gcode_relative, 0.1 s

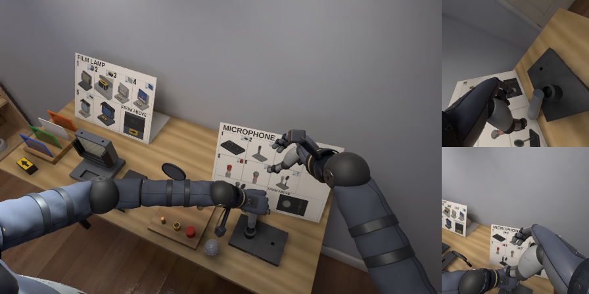R 561 -203 1225, -3 57 -82, 100 6 1, 54, tips 15 12 125, 24 81 126, 6 81 125, -10 40 66, -21 39 59. L 573 -180 909, 43 8 -90, -20 98 0, 36, tips 15 -12 125, 15 -82 126, 6 -44 74, -10 -40 66, -22 -39 60. Camera 136 -241 1776, 57 25 -78, 41 -91 1

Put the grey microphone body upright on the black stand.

T2 G91 G1 X0.0 Y-0.1 Z-3.8 A0.0 B0.0 C0.0 S36.1
